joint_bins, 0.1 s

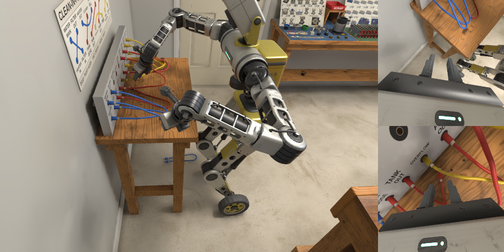R joints 95 40 -106 102 62 -83 105, 522 -230 879, 39 -31 -87, -62 -78 0, 32. L joints 50 86 -33 112 115 -79 -37, 393 310 1014, 24 -51 -83, -90 -43 0, 31. Torso joints 356. Base. Camera 442 920 1590, -14 -71 -69, -99 15 4

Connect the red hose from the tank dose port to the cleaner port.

127 127 128 128 127 128 130 73 128 128 128 128 128 128 128 71 128 128 128 128
